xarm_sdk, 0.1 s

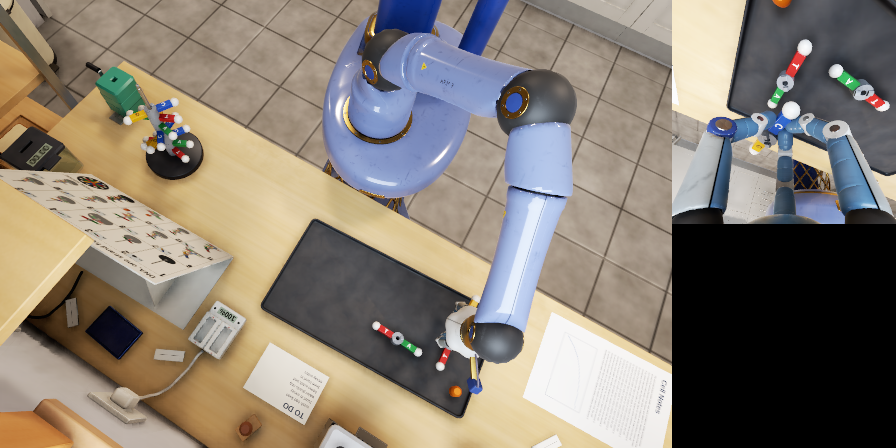R 471 280 97, -21 6 -98, -25 -97 -1, 9, tips 0 -18 145, 7 6 142, -7 6 142. Base. Camera 677 28 961, -38 -5 -92, -28 96 6
arm.set_servo_cartesian([471.1, 280.4, 96.8, -179.6, 12.7, -14.4])
arm.set_gripper_position(53)
arm.move_thumb(0.0, -18.3, 144.8)
arm.move_index(6.9, 6.5, 141.7)
arm.move_middle(-7.3, 6.2, 141.6)
base.move(0.0, 0.0, 0.0)

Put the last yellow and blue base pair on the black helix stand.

arm.set_servo_cartesian([455.4, 229.4, 113.8, -179.8, 12.8, -14.0])
arm.set_gripper_position(0)
arm.move_thumb(0.0, 1.7, 132.7)
arm.move_index(-0.1, -6.5, 134.2)
arm.move_middle(-1.4, -6.8, 134.6)
base.move(0.1, 0.1, 0.0)
